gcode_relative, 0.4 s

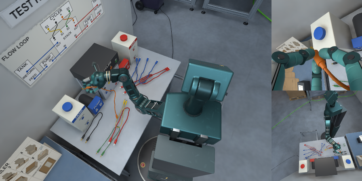R 157 562 1241, -28 76 -59, 20 -55 -81, 10, tips 0 -13 150, 12 7 150, -12 7 151. Base. Camera -247 103 2055, 47 18 -86, 25 -97 -6

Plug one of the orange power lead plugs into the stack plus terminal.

M100 (index) 0.6 0.0 1.0
M100 (middle) 0.1 0.9 0.7
